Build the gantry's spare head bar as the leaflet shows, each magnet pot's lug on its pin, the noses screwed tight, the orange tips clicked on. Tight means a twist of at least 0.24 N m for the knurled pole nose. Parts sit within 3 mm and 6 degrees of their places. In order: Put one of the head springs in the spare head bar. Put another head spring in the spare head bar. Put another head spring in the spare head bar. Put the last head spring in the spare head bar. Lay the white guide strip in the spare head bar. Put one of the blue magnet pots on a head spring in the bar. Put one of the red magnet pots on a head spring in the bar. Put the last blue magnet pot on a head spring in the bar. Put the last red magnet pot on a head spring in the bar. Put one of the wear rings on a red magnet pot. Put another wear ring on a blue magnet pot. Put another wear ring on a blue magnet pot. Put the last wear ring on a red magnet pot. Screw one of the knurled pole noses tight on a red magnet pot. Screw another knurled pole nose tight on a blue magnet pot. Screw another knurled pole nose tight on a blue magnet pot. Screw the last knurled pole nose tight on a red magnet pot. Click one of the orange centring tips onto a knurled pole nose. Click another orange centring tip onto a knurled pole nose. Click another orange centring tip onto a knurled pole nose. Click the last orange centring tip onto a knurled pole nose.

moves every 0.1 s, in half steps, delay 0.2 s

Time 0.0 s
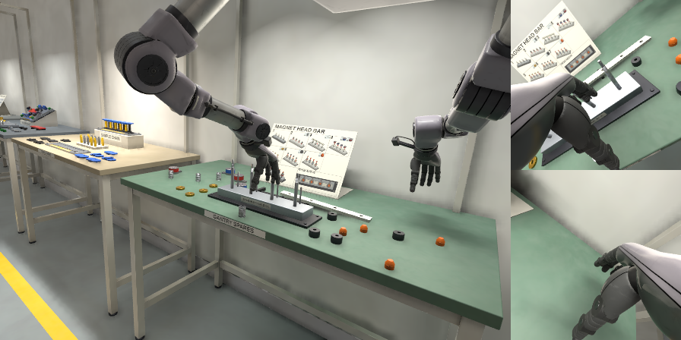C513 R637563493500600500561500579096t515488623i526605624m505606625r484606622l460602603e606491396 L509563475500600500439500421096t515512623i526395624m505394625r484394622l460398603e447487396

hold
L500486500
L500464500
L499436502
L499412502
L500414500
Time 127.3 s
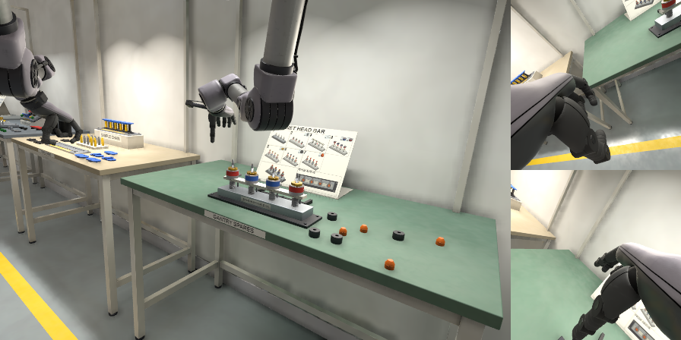C513 R468529537496586551517450585096t515488623i526605624m505606625r484606622l460602603e513507420 L349543486500600500465500406026t516482609i523425610m505457574r489460566l473462559e382493397

R571434495559462496500
R566436489555450487500
R556446474543438480500
R542468458527428472500
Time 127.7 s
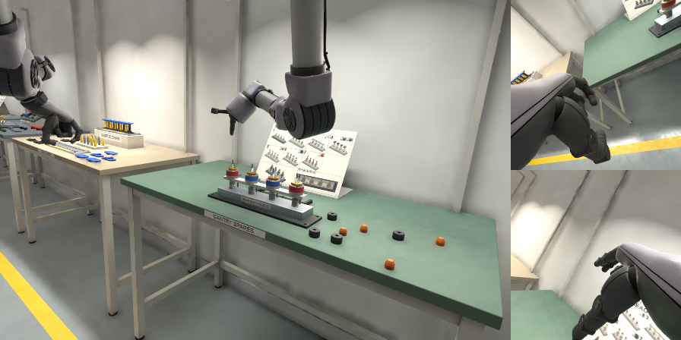C513 R483516539481558580502419559096t515488623i526605624m505606625r484606622l460602603e538504415 L349543486500600500465500406026t516482609i523425610m505457574r489460566l473462559e382493397

R536490442508424465500
R536516431490426459500
R545534420477430453500
R559548416464438447500
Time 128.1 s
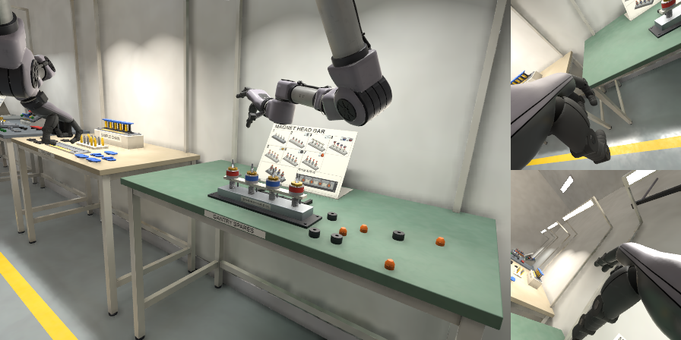C513 R491511529453552571461416536096t515488623i526605624m505606625r484606622l460602603e563491415 L349543486500600500465500406026t516482609i523425610m505457574r489460566l473462559e382493397

R573550420458450446500
R585546428456462442500
R591538437459472444500
R592528446462482448500
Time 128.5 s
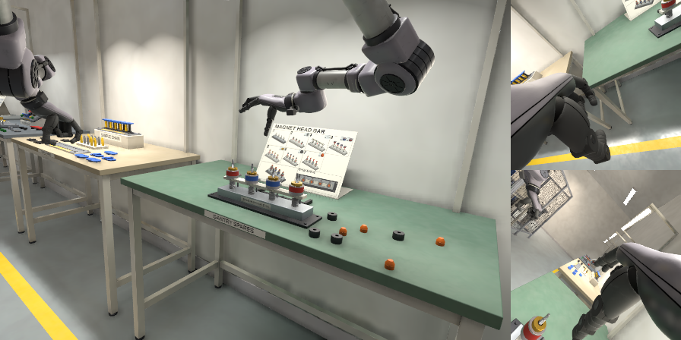C513 R503521510457583534421447529096t515488623i526605624m505606625r484606622l460602603e580474418 L349543486500600500465500406026t516482609i523425610m505457574r489460566l473462559e382493397

R586518457467488451500
R571510469473492460500
R556504478481496470500
R539500487488498478500
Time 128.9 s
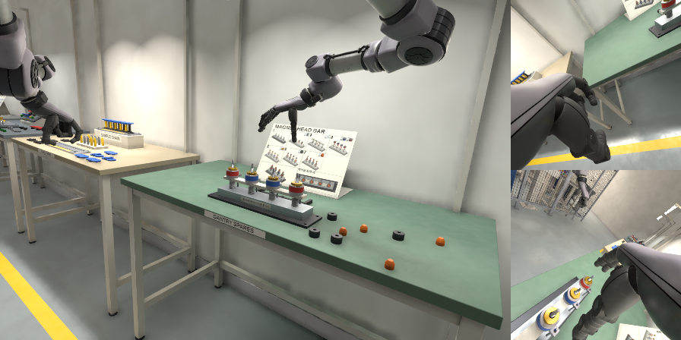C513 R522527499487599508405486526096t515488623i526605624m505606625r484606622l460602603e586461421 L349543486500600500465500406026t516482609i523425610m505457574r489460566l473462559e382493397

R520498494
R506500499498500496500
hold
hold
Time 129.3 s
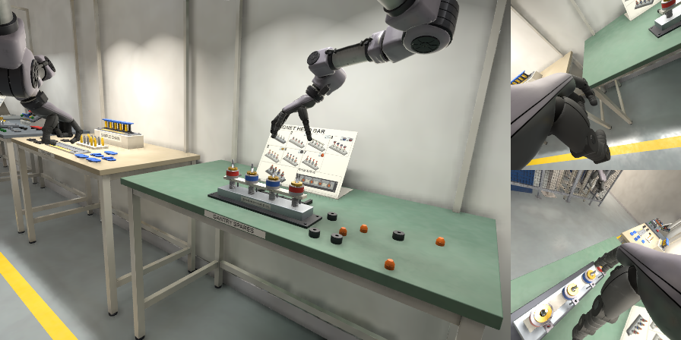C513 R530528496500600500403500526096t515488623i526605624m505606625r484606622l460602603e588457422 L349543486500600500465500406026t516482609i523425610m505457574r489460566l473462559e382493397

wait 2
Rr501492501l500499501
Rr503462496l504480506
Rr505438470l511449497
Rr504447450l512439470
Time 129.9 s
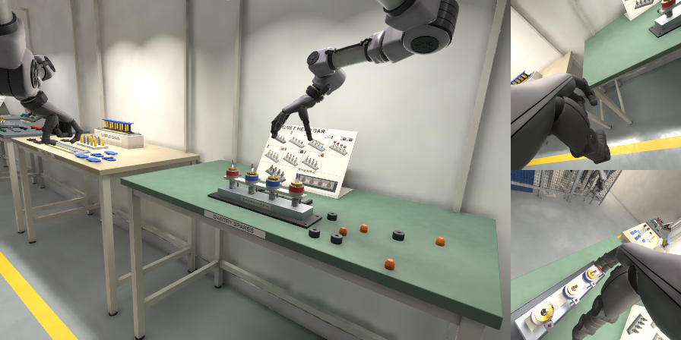C513 R530528496500600500403500526096t515488623i526605624m505606625r484601622l461601604e587458422 L349543486500600500465500406026t516482609i523425610m505457574r489460566l473462559e382493397

Rr501473454l507460452
Rr500495474l502486463
Rr500500491
Rr500501496l500500495
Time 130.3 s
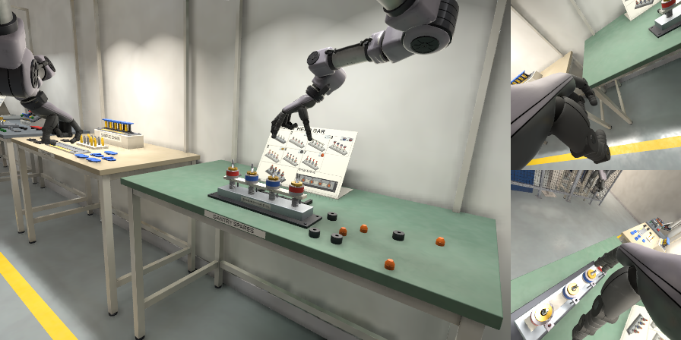C513 R530528496500600500403500526096t515488623i526605624m505606625r489539573l473536569e587458422 L349543486500600500465500406026t516482609i523425610m505457574r489460566l473462559e382493397

R507508497500502500500t500503501i500497501m500497500l500501497
R520526494500508500500t500507501i499493501m500493500
R541554488500516500500t500510501i499491501m500490500r500500499
R558582482500524500500t500510500i499490500m500489500
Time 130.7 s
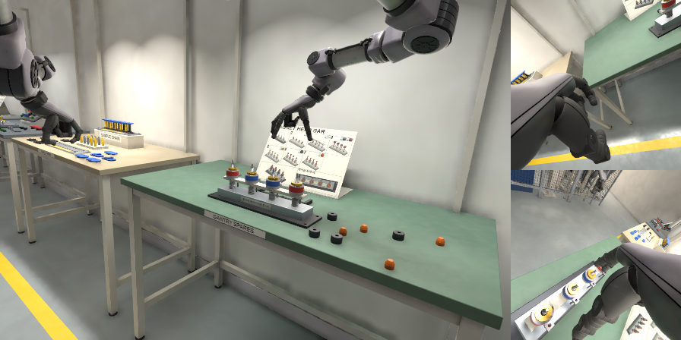C513 R531529496500600500404500527096t515489623i526604625m505605625r489540567l473537560e588457421 L349543486500600500465500406026t516482609i523425610m505457574r489460566l473462559e382493397

R573600477500530500500t500510500i499490500m500489500
R579608476501532498500t500510500i499490500m500489500
R580608477503532499500t500511500i499490500m500489500
R581610475501532498500t500511500i499490500m500489500
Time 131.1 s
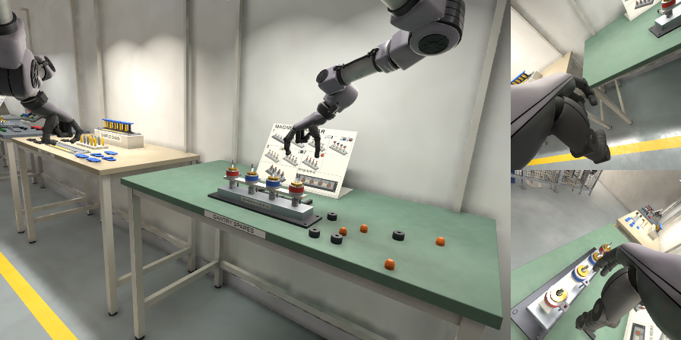C513 R543546492500600499410500544073t515502624i524590626m505591625r489540566l473538560e588462414 L349543486500600500465500406026t516482609i523425610m505457574r489460566l473462559e382493397

R579604476501532498500t500501500i500501500m500499500
R572598479501530498500t500510499i500496499m500496499r500500499l500500499
R557578484501524498500t499500500i500498500m500498500r500500501l500500499
R540554489500516500500t500503500i500495500m500495500r500500501l500500501
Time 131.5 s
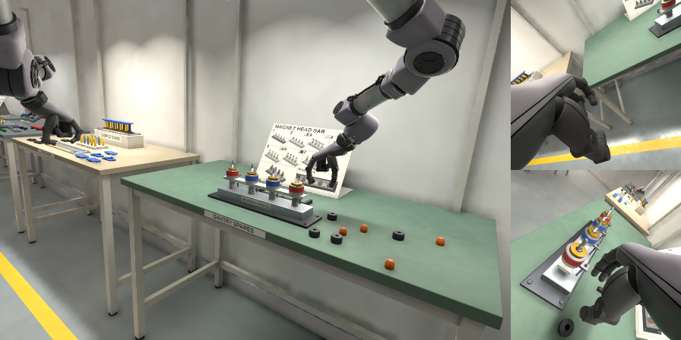C513 R560568487500600500422500563056t515511624i524583626m505582625r489540566l473538560e582475407 L349543486500600500465500406026t516482609i523425610m505457574r489460566l473462559e382493397

R523530493500508500500t500504500m500498500r500500501l500500501
R511514497501504498500t501520497i499491499m500492498r500500497l500500498
Rt500501500i500498500m500499500r500500499l500500499
Rt500496501
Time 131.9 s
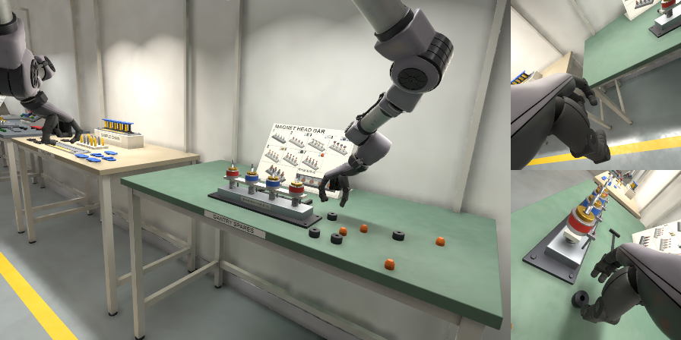C513 R567578485499600500429500570045t515517624i523578626m505577625r489540567l473538560e578479407 L349543486500600500465500406026t516482609i523425610m505457574r489460566l473462559e382493397

Rl500500501
R500514500t500503501i500496500m500497501r500500501l500500501
R499540497i499495500m500493500
R498554496t500507500i499495500m500495500
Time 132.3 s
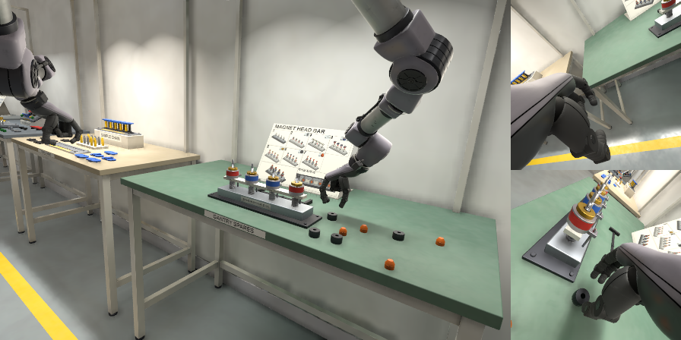C513 R567579485500600500429500571043t515518625i523576626m505576625r489540565l473538559e578480407 L349543486500600500465500406026t516482609i523425610m505457574r489460566l473462559e382493397

R498550499t500506500i499494500m500495500
R500536500t500505499i500497500m500498500
Rt501516496i499492498m500492498r500500498l500500498
Rt502520494i499491498m500491497r500500497
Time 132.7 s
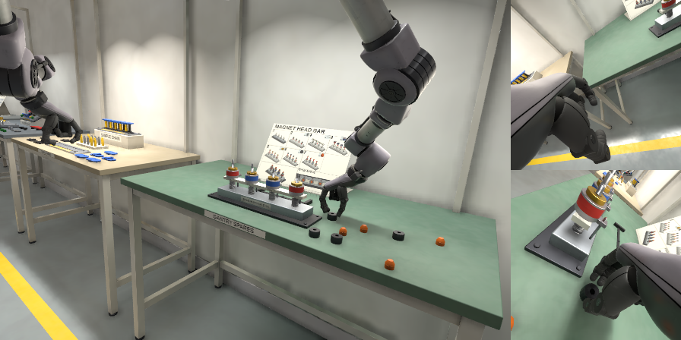C513 R567588485500600500429500571028t515526625i522569626m505569625r489540566l473538559e570487411 L349543486500600500465500406026t516482609i523425610m505457574r489460566l473462559e382493397

Rt502516495i499492498m500493497l500500497
Rt501514496m500493497r500500497
R500488500t501511497i499493498m500494498r500500497l500500498
R502466501500496500500l500500498
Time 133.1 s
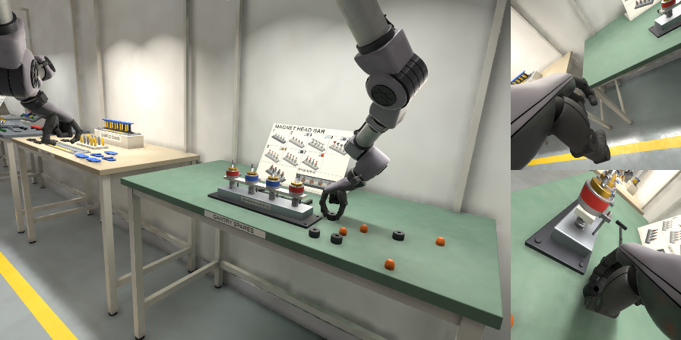C513 R567589484500600500429500571024t515529624i522568625m505568625r489540563l473538557e569487411 L349543486500600500465500406026t516482609i523425610m505457574r489460566l473462559e382493397

R501432503500490500500t501510498i500494499r500500497l500500498
R499396506500484500500m500495499l500500498
R489372507500480500500r500501497l500501498
R479364511499476502500t501509498i500496499m500496499l500501498
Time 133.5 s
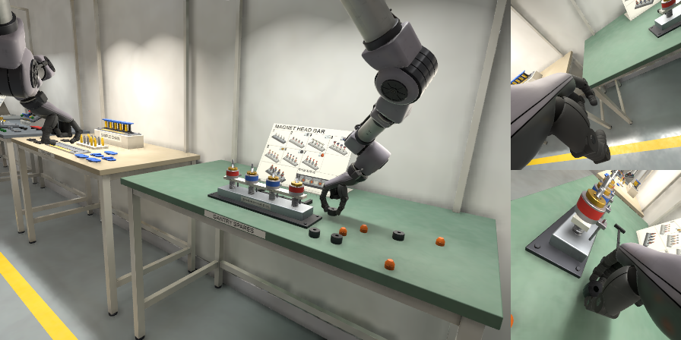C513 R567580485500600501426500568025t515528624i522568625m505568625r489540560l473538554e579478408 L349543486500600500465500406026t516482609i523425610m505457574r489460566l473462559e382493397

R461366518499474502500t501507498i500497499m500497499r500501498
R443378528499476502500t500505499m500498499r500502499l500501499
R418404537498476503500t500503499i500498499r500501501l500501500
R401440547499478502500t500504499i500497499r500500502l500500501
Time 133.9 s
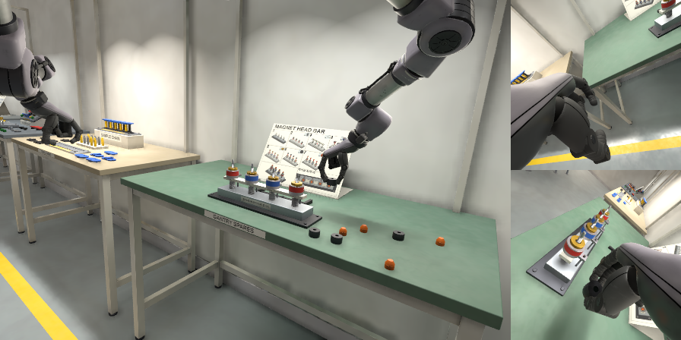C513 R561553487501600501416500554025t515528624i522568625m505568625r488541557l473538552e592448417 L349543486500600500465500406026t516482609i523425610m505457574r489460566l473462559e382493397

R386468554499478502500t501507498i500496499m500496499l500500501
R380486560500478500500t501511497i500495499m500495498r500500499
R378494563500478500500t501514497i499493499m500494498l500501499
R374496563500476500500t501515496m500493497r500501498
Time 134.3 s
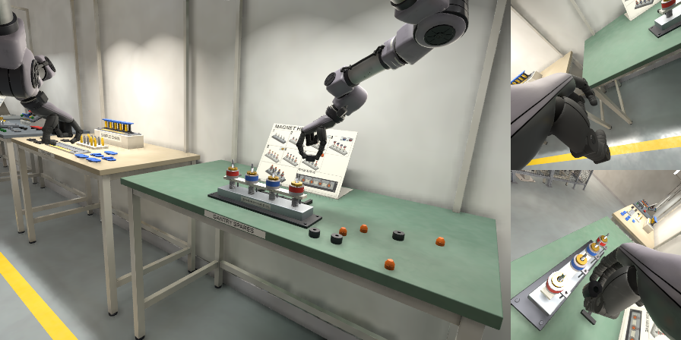C513 R541542497500600500408500540025t515527624i522568625m505568625r488542558l473539553e583469418 L349543486500600500465500406026t516482609i523425610m505457574r489460566l473462559e382493397

R374496563500476500500i499492498l500501498
R372494562501476498500t501512497i500494498m500494498
R375496561501476498500t501510498m500495499
R376498560500476500500t501509498i500495499
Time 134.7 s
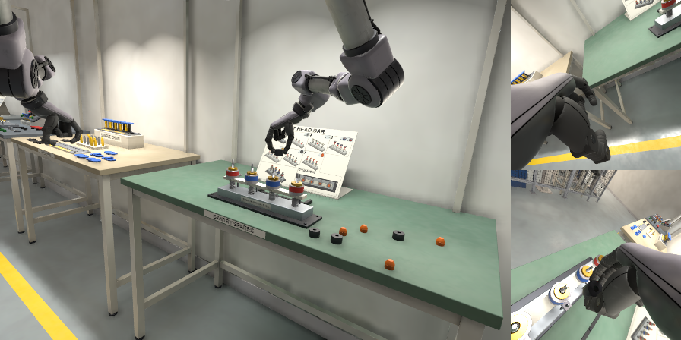C513 R515541510500600499403500524024t515528624i522567625m505568625r488543556l472540551e552493430 L349543486500600500465500406026t516482609i523425610m505457574r489460566l473462559e382493397

R381506558500478500500
R392520553503480499500t501508498i500496499m500496498
R414534541503482499500t501507498
R450538523501486498500t500506499i500497499m500497499
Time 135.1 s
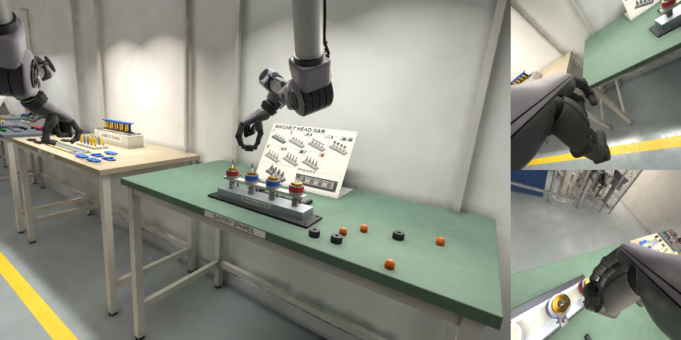C513 R490542522500600499400500508025t515528624i522568625m505568625r488543556l472540551e521493446 L349543486500600500465500406026t516482609i523425610m505457574r489460566l473462559e382493397

R483532508t500508498i500496499l500500501
R499518502t501511498i500495499m500495499
R500506500502500501500t501511497
Rl500500499
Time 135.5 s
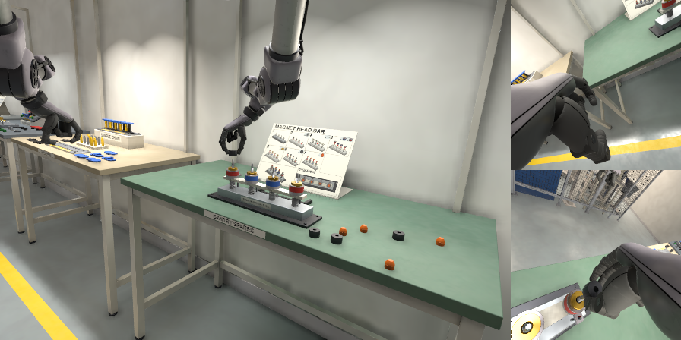C513 R480549526501600500400501500025t515527624i522568625m505568625r488543556l472540551e512489451 L349543486500600500465500406026t516482609i523425610m505457574r489460566l473462559e382493397

Rt501509498
Rt501508498m500495498
Rt501507498
R503504502i500496499m500496498
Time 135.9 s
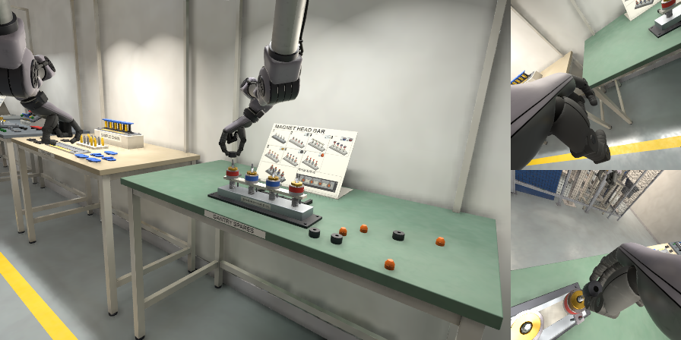C513 R480549526500600500400500500025t515528624i522568625m505568625r488543556l472540551e513490451 L349543486500600500465500406026t516482609i523425610m505457574r489460566l473462559e382493397

R506512501i500496499
R506516501t500511498i500495499m500495499
R503520499t501514497i500493499m500494498
R500520500500508500500m500493498
